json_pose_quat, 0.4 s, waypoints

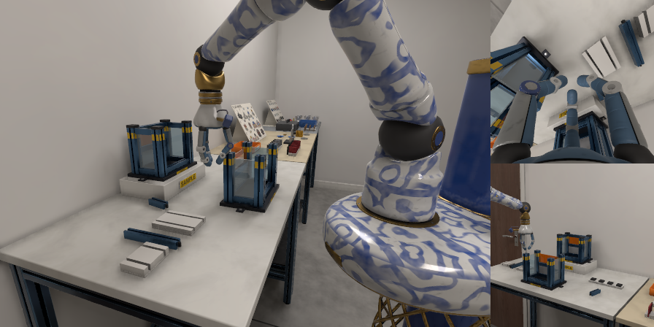R 446 -233 176, 0 -2 -100, 99 -16 0, 18, tips 0 -17 146, 15 9 146, -15 8 146. Base. Camera 495 427 355, -20 -94 -28, -98 21 1
{"arm": {"position": [0.446, -0.233, 0.176], "rotation": [0.006, 0.761, 0.649, -0.006], "gripper": 0.018, "thumb": [0.000, -0.017, 0.146], "index": [0.015, 0.009, 0.146], "middle": [-0.015, 0.008, 0.146]}, "base": [0.000, 0.000, 0.000]}

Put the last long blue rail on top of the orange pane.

{"arm": {"position": [0.498, -0.205, 0.143], "rotation": [0.007, 0.921, 0.389, 0.000], "gripper": 0.019, "thumb": [0.000, -0.018, 0.147], "middle": [-0.015, 0.008, 0.147]}}
